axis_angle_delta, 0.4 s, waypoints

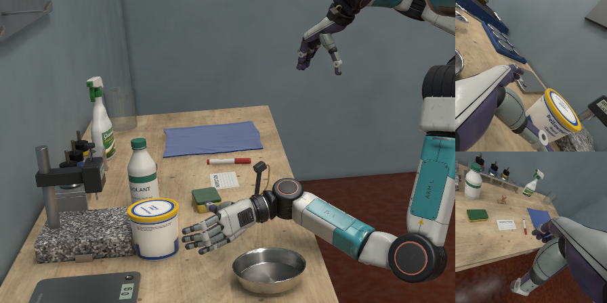R 442 88 340, 0 0 -100, 100 0 0, 93, tips 15 -10 122, 21 103 119, 4 105 123, -13 105 119, -28 101 98. L 465 541 90, 89 43 -15, 44 -90 0, 93, tips 15 34 107, 21 -127 102, 4 -128 106, -13 -129 103, -31 -121 80. Camera -585 1485 714, 66 -68 -32, -73 -68 -7

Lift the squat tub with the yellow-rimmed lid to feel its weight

right position: 0.0 0.0 0.0
left position: 7.2 3.7 -2.3; rotation: -0.78 0.59 0.19 0.1; thumb: 0.0 -0.5 0.3; index: 0.0 0.2 0.3; middle: 0.0 0.3 0.3; ring: 0.0 0.5 0.4; little: 0.1 0.3 0.4
